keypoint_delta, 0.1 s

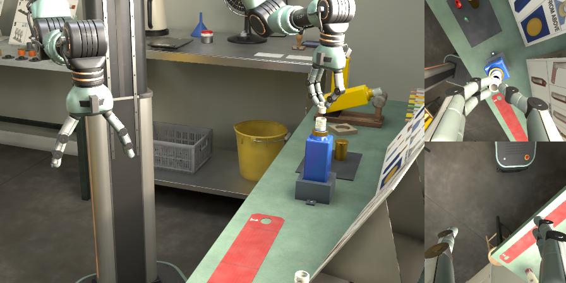R -237 437 1086, 0 100 0, 91 0 42, 126, tips 0 -75 146, 12 74 147, -12 74 147. L 290 422 1428, -4 100 5, 65 6 -76, 10, tips 0 14 145, 12 -14 147, -12 -14 147. Base. Camera 690, 0 35 94, 100 -1 0

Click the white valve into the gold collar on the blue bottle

R500500501501499499501500499 L498504498494500507507501491t500495498i500506498m500504498 B500500500
